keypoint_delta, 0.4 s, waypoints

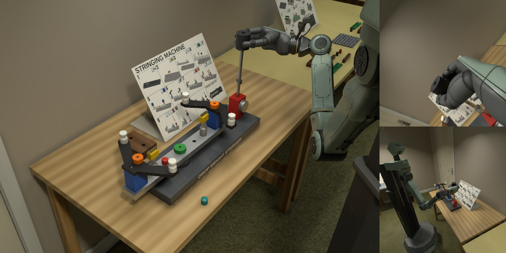R 189 535 1237, -95 2 -32, -31 8 95, 40, tips 14 27 148, 27 85 150, 5 87 150, -16 74 145. Base. Camera 895, 0 59 81, 100 -1 0

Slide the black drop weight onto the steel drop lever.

R501508499495502514504499485t507534490i500477493m500486496r500500500
